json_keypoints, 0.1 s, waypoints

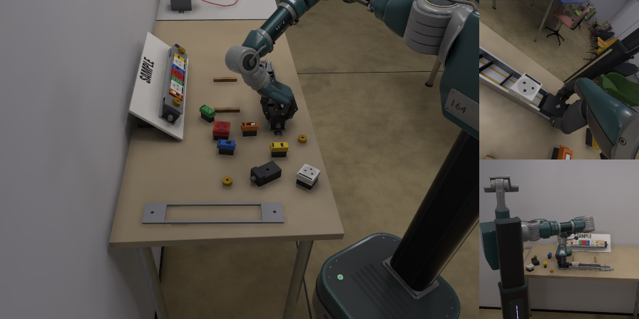R 235 -436 34, -2 -1 -100, -90 44 1, 34, tips 14 23 124, 23 72 125, 6 72 125, -10 43 56, -22 42 51. Base. Camera 790 294 744, -36 -61 -70, -87 49 2
{"arm": {"points": [237.5, -434.8, 153.5, 259.7, -447.6, 33.2, 211.1, -423.9, 33.9], "thumb": [14.4, 22.6, 124.1], "index": [23.2, 71.6, 125.3], "middle": [5.7, 71.7, 125.0], "ring": [-9.9, 42.7, 55.6], "little": [-21.8, 42.0, 51.1]}, "base": [0.0, 0.0, 0.000]}

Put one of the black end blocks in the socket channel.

{"arm": {"points": [236.2, -435.3, 153.4, 251.7, -443.9, 33.1, 216.5, -426.7, 33.7], "thumb": [17.6, 50.6, 115.1], "index": [21.8, 56.5, 121.3], "middle": [5.4, 57.7, 120.0], "ring": [-9.7, 43.1, 55.8], "little": [-21.5, 41.9, 51.1]}, "base": [0.1, -0.1, 0.000]}
